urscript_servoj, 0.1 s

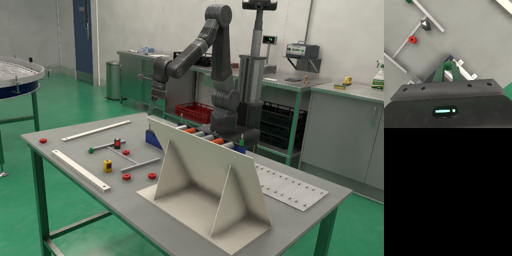R joints -1 22 102 -14 46 50, 500 -95 157, 19 -17 -97, -65 -76 0, 17. Torso joints 456. Base. Camera 1420 1067 569, -69 -66 -31, -71 71 6
servoj([-0.0156, 0.3871, 1.7773, -0.2413, 0.7955, 0.8769])
rq_move(217)
set_torso([0.456])
set_base([0.000, 0.000, 0.0000])

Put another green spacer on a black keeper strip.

servoj([-0.0142, 0.4138, 1.8020, -0.2538, 0.7462, 0.8931])
rq_move(240)
